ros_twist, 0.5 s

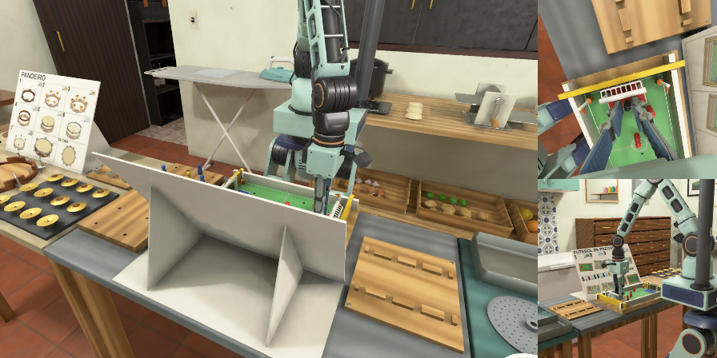R 389 151 872, 0 0 -100, 100 -1 0, 22. Base. Camera 960 274 1296, -79 -36 -50, -42 91 1

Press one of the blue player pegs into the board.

twist: {linear: {x: 0.000, y: -0.039, z: 0.104}, angular: {x: 0.00, y: 0.00, z: 0.00}}
gripper: {position: 0.022}
cmd_vel: {linear: {x: 0.000, y: 0.000}, angular: {z: 0.000}}
